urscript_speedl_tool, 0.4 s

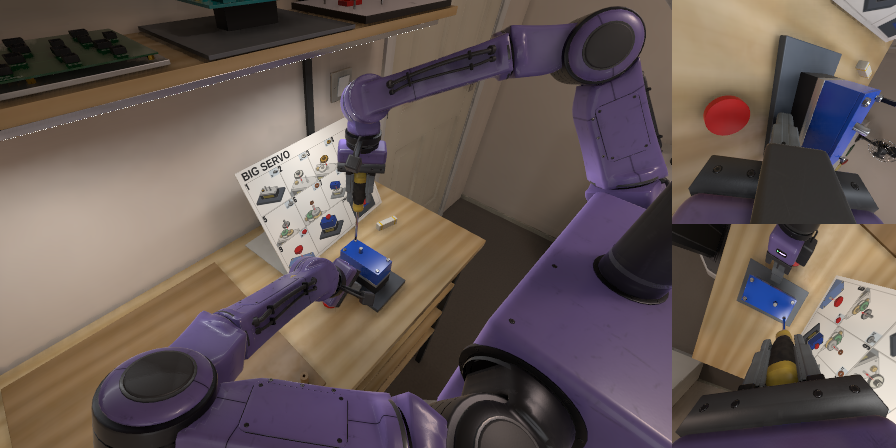R 54 424 553, 0 100 0, -100 0 6, 30. L 48 634 459, 42 77 47, 52 -64 57, 0. Base. Camera 1523, 0 68 73, 100 -1 0

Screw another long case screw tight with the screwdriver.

speedl(in_tool([0.000, 0.000, 0.000, -0.01, 0.02, 1.08]), a=5) # right
rq_move(200) # right
speedl(in_tool([0.000, 0.000, 0.000, 0.00, 0.00, 0.00]), a=5) # left
rq_move(255) # left
set_base([0.000, 0.000, 0.000])
